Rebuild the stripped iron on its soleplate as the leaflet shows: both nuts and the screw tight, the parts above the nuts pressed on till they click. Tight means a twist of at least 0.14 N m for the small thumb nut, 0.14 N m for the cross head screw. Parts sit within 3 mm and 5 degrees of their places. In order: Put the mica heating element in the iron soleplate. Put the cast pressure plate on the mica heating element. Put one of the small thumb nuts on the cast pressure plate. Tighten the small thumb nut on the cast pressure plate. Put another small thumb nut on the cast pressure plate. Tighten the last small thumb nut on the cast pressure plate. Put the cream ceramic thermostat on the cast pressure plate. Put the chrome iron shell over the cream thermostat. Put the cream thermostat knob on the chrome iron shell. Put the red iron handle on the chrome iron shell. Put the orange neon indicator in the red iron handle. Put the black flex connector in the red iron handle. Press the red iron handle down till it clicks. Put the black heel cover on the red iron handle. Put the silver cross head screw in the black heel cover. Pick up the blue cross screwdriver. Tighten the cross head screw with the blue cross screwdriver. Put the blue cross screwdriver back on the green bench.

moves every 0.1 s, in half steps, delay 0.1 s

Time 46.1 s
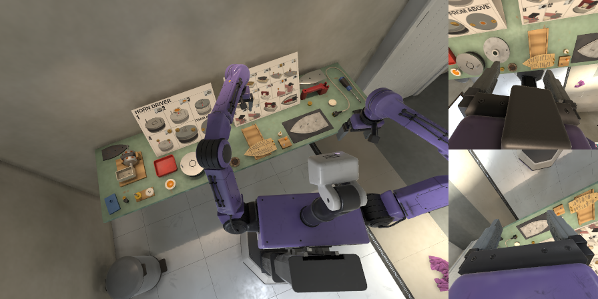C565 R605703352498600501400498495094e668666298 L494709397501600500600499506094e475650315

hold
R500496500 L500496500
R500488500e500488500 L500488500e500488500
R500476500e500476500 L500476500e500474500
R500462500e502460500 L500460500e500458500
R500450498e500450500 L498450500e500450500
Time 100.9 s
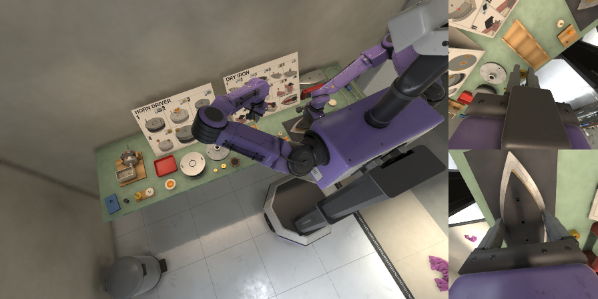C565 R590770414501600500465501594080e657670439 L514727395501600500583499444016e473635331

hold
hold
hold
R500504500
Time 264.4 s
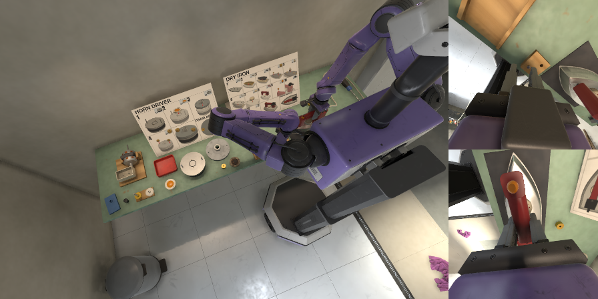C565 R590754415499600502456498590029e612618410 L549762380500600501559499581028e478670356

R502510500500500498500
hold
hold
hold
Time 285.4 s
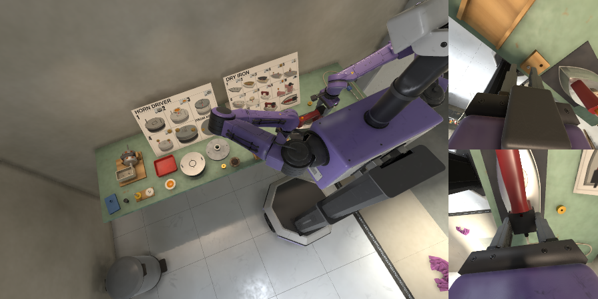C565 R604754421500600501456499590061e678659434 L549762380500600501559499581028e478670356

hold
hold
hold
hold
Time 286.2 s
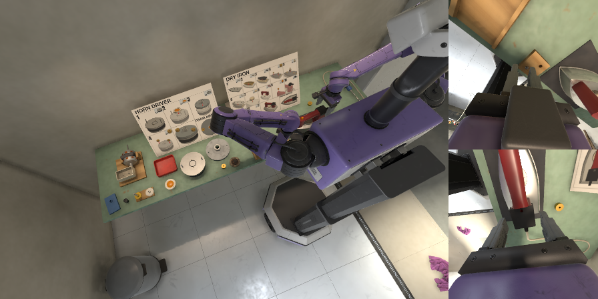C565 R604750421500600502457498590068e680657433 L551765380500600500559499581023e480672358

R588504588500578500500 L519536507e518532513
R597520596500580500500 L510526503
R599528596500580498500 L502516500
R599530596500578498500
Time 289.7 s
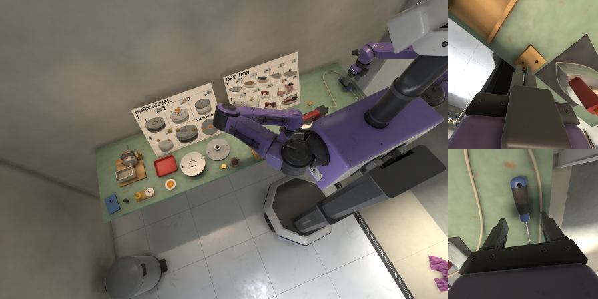C565 R662765477502600500591498541068e702665418 L554764382500600501559499581008e483672361

L519482507e510498512
L540462516500498500500e528486531
L568440529e549474552
L585430537500496500500e561464562
L599422543500496500500e575462566
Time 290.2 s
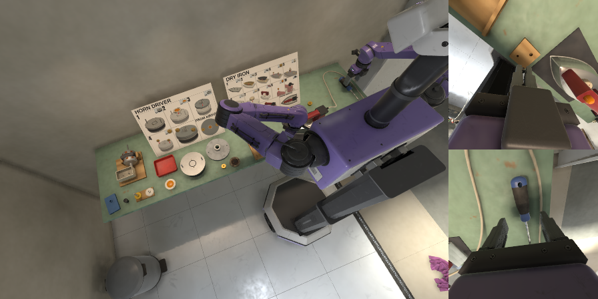C565 R661765477502600500591498541068e701664418 L560758384500600501558499582008e486670365

L600422546500496500500e584460561
Re505506497 L601428552500496500500e588468558
L598438562e586476548
Re502506498 L593458577500496498500e587492542
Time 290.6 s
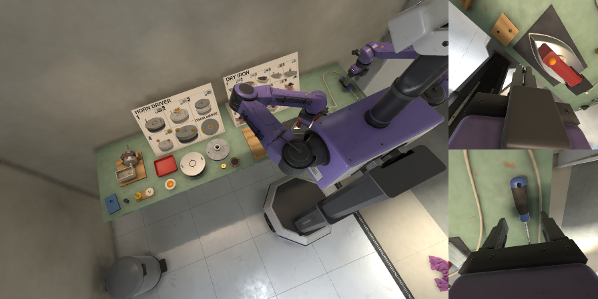C565 R662765477502600500591498541068e702665418 L577745392499600501556500583008e501663377

L587474592e586500535
L578486599500496498500e584514531
L565498593e579522524
L549512574e564526516
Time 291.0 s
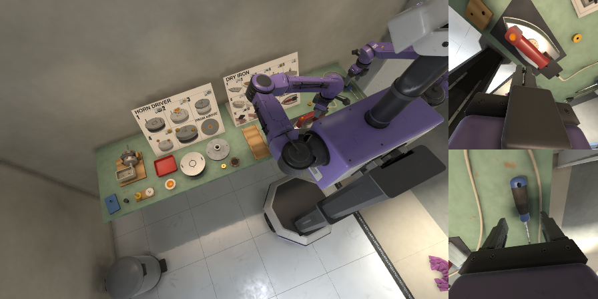C565 R662765477502600500591498541068e702665418 L592739405500600500554500584008e516662384

L533526552502498500500e549528510
L518532529
L506530511
L498522502
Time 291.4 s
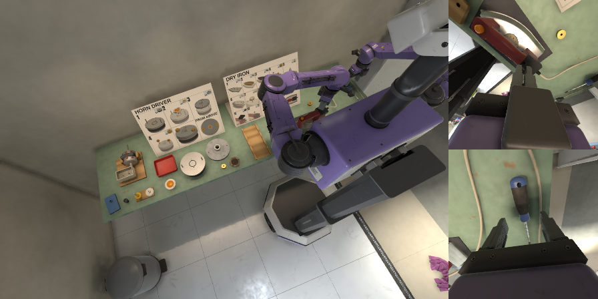C565 R662765477502600500591498541068e702665418 L600741418500600499553501585008e527667387

L498510500502500498500
hold
hold
hold
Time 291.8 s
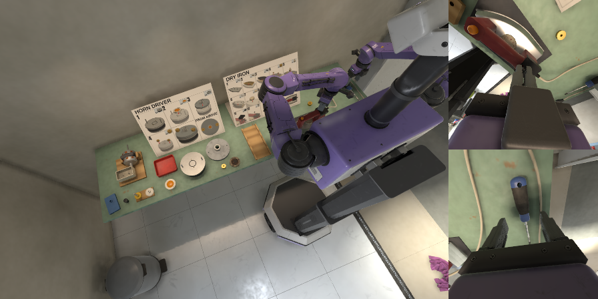C565 R662765477502600500591498541068e702665418 L601744419500600501553499585008e527668387

L496512497
L494522497
L494522497
hold
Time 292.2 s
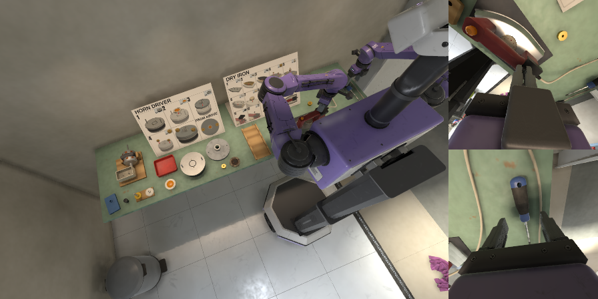C565 R662765477502600500591498541068e702665418 L600747418500600501553499585008e527669386

hold
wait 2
L500504500
L500508500500508500500
L500508500500546500500e498520498
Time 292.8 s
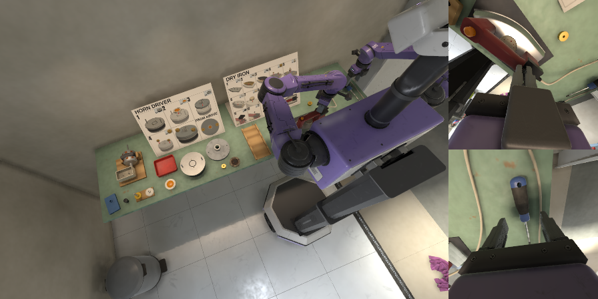C565 R662765477502600500591498541068e702665418 L600748418500600501553499585008e526669386

L500504500500592500500e493532495
L498504500500626500500
L498504500500638500500e495534495
L498504500500640500500e491538493
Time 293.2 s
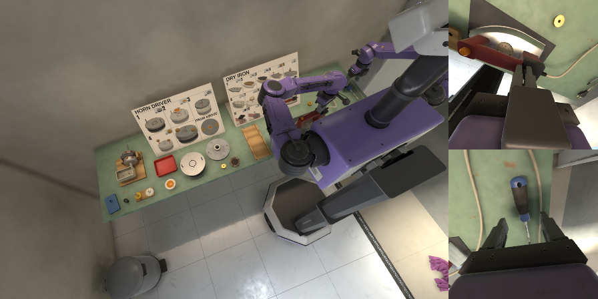C565 R662765477502600500591498541068e702665418 L601748418500600501584499554008e526673386

L498504500500640500500
L498504500500640500500e497532493
L498504500500638500500e501532494
L498504500500638500500e499536492
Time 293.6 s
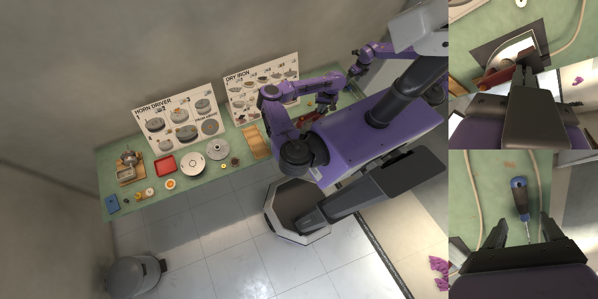C565 R662765477502600500591498541068e702665418 L601748418501600500598499483007e525678385

L498506500500638500500e499532492
L498506500500640500500e499530492
L498504500500640502500e501528492
L498506500500640500500
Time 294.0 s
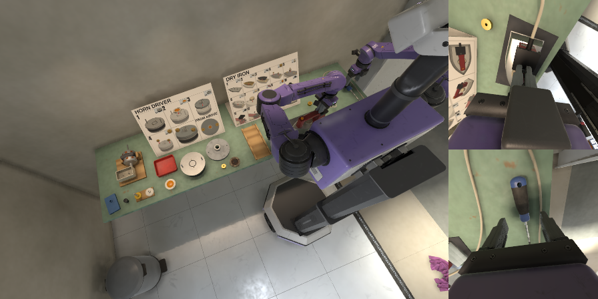C565 R662765477502600500591498541068e702665418 L601748418501600500543499410007e524684383

L498506500500640500500e500530490
L498506500500640500500
L500506500500640500500e503528490
L500506500500638500500e505526491
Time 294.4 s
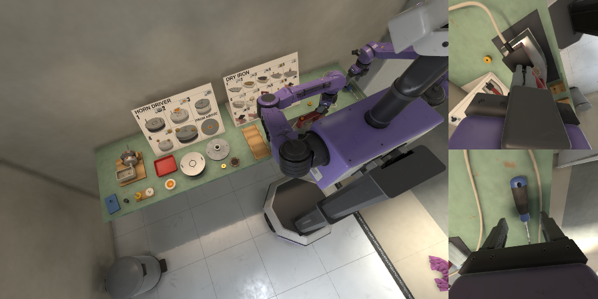C565 R662765477502600500591498541068e702665418 L601748417500600499460499408007e525688382

L500506500500638500500e504530488
L500506500500640500500e503526490
L498506500500640500500e503524490
L498506498500640500500e503522490
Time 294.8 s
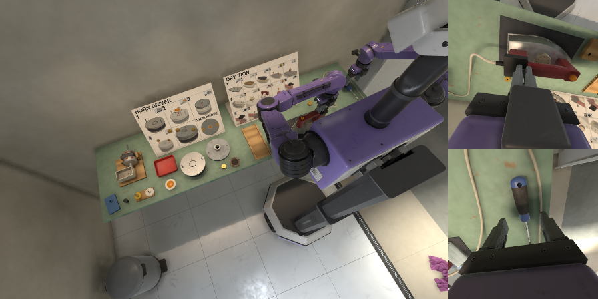C565 R662765477502600500591498541068e702665418 L601748417500600499405499470007e525692381

L498506498500638500500e503522490
L498506498500638500500e505522491
L498506498500640500500e505522491
L498506498500640500500e505520491
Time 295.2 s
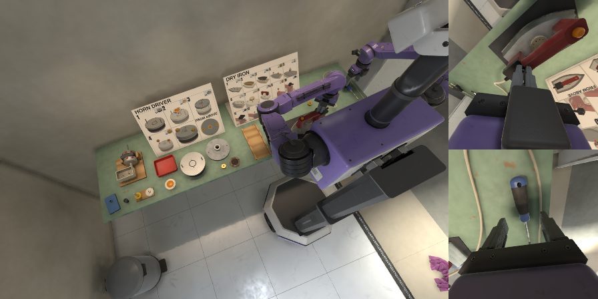C565 R662765477502600500591498541068e702665418 L600748417499600500409499542007e526695379

L498506498500632500500e505518493
L498506498500592502500
hold
L498506500500514500500
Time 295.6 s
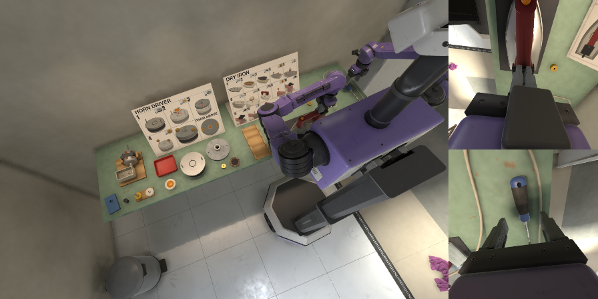C565 R662765477502600500591498541068e702665418 L600748418500600501469499595007e527698378

hold
hold
L498506498500500500516
hold
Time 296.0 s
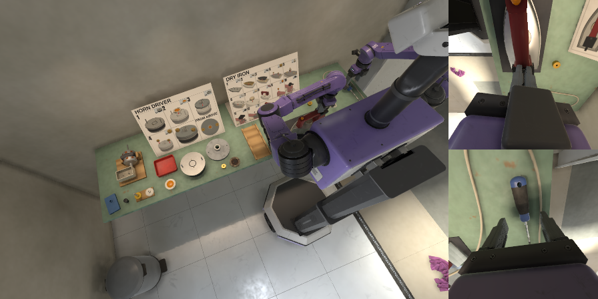C565 R662765477502600500591498541068e702665418 L600748418500600501480499598007e527698378

L498506498
hold
hold
hold
R500500500500500500475 L500480500
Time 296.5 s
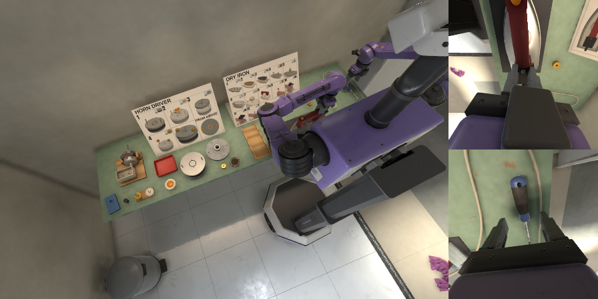C565 R662765477502600500591498541068e702665418 L600748418500600501480499598023e527698378

R500504500 L498452498e496478512
R500520502500502500500 L496408497e491454521
R499540504 L489384494500494500500e482436524
R499550504 L459380479500460500500e448414520
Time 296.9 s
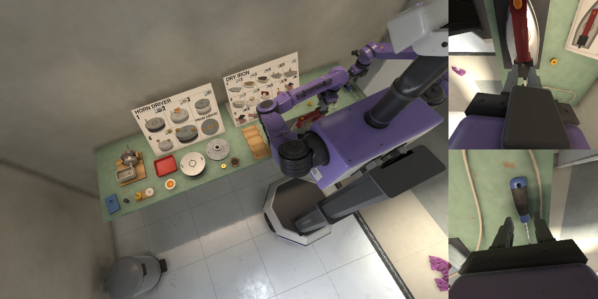C565 R662766477502600500591498541043e701666418 L600741418500600501480499598023e526695380

R499550504500502500500 L425394464498418500500e414402507
R500540502 L393416447498388502500e383404486
R498528500 L378430437498378500500e372406464
L373440432498376500500e373406446
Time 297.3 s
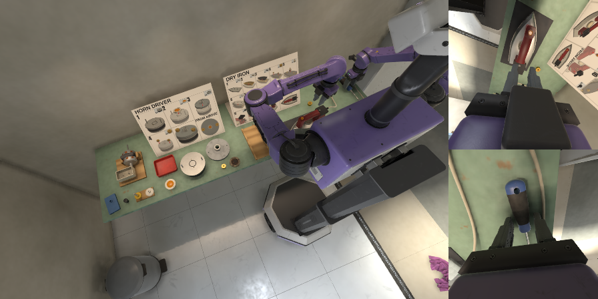C565 R662775478502600499592499540043e697668422 L587720411500600501437499578023e512679381

R500506498 L375442434498376500500e377410431
L382446437496376501500e389414418
L391450443496376501500e408416413
L410460452496376501500e428424418
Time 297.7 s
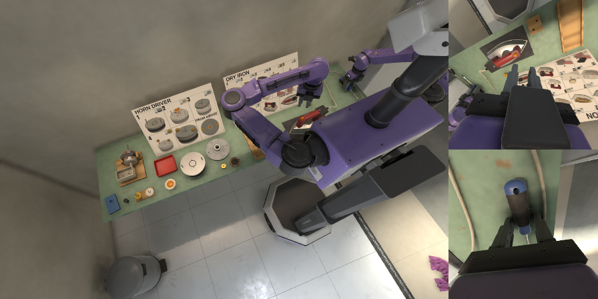C565 R662777478502600499592498539043e697668423 L566710399500600501401500514023e490664369

L427466462498376502500e445432425
L449476474498376502500e466438442
L466484483498376502500e482444457
L483492491498378500500e498448473
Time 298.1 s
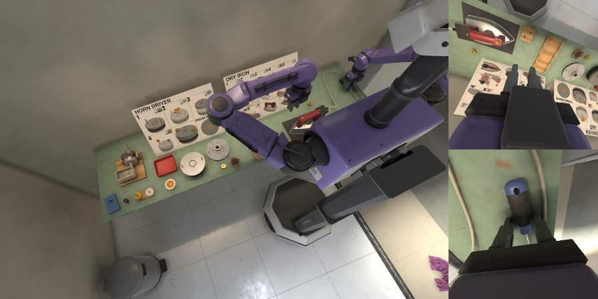C565 R662777478502600499592498539043e696668423 L554705392500600500419500442023e479651356

L495496495500378500500e505450483
L498500498500378500500
L500500498500378500500e512452490
L500500500500378500500
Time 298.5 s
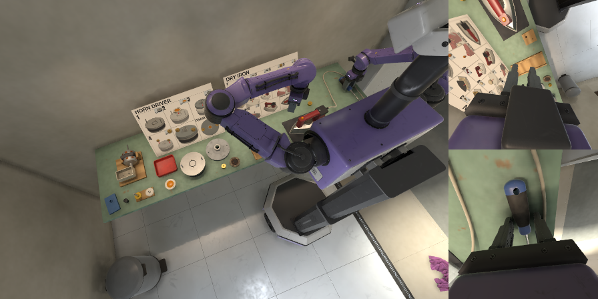C565 R662777478502600499592498539043e697668423 L553704392500600500481500402023e479642351

L500500500500378500500e516454490
L500500500500378500500
L500500500500378500500e518454489
L500498500500378500500
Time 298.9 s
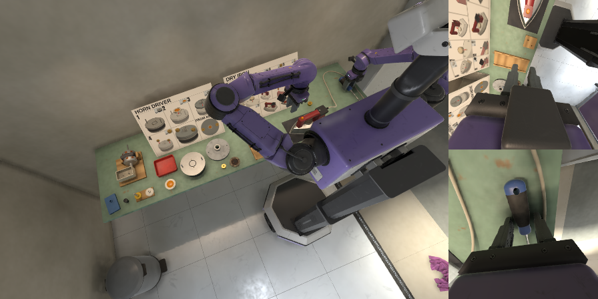C565 R662777478502600499592498539043e697668423 L553704392500600500553500415023e482634350

L500500500500378500500e522454487
L500500500500378500500
L500500500500378500500e526454486
L500498500500378500500
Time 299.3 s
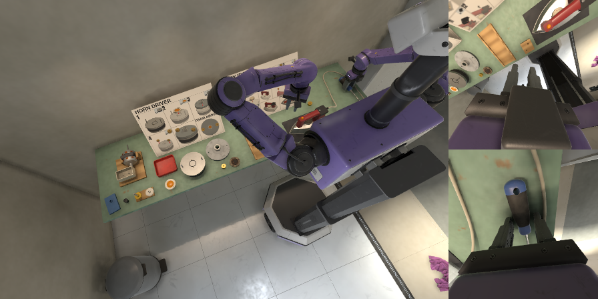C565 R662777478502600499592498539043e697668423 L553704393500600500597500475023e486625347

L500500500500378498500e533452483
L500500500500378500500
L500500498500386500500e539454482
L500498500500420500500
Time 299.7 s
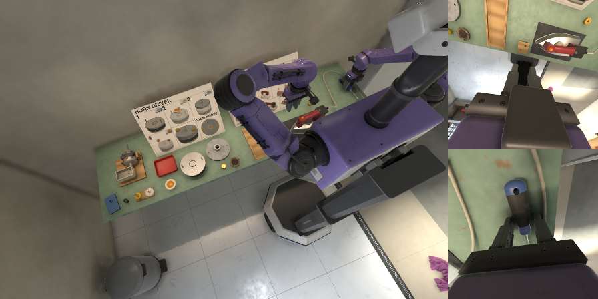C565 R662777478502600499592498539043e697668423 L552704393500600500588500548023e493616345

hold
hold
hold
L498500500500500500500
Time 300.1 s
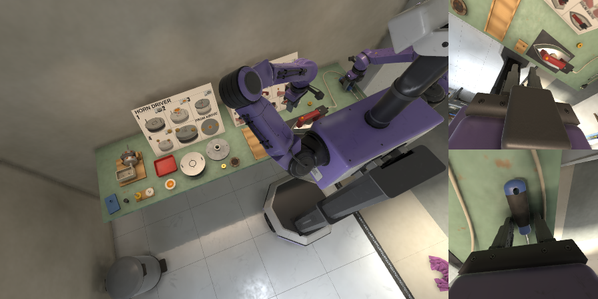C565 R662777478502600499592498539043e697668423 L552704393500600500572500569023e497612343

L500500498
hold
R500500500500500500460
R500500500500500500460
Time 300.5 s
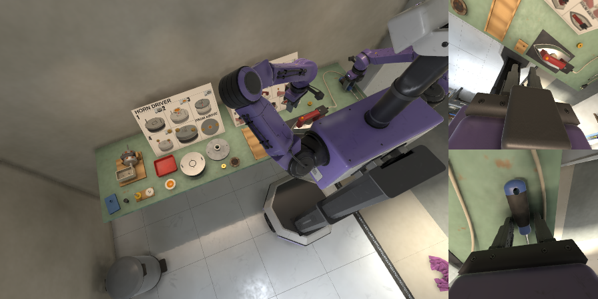C565 R662777478502600499592498539043e697668423 L552704393500600500572500569023e497612343

R500500500500500500461
hold
R500498500
L500500500
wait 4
R498498500
hold
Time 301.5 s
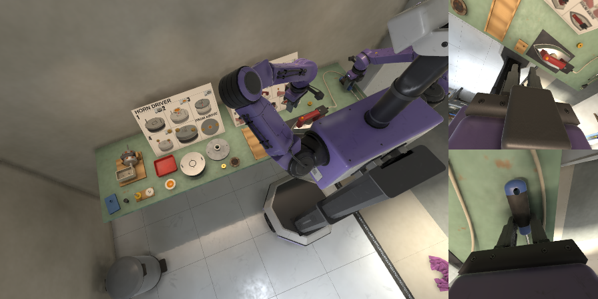C565 R662776478502600499592498539030e697668423 L552704393500600500572500569023e497612343

hold
R500484500
R500468500
R500458500
R500456500
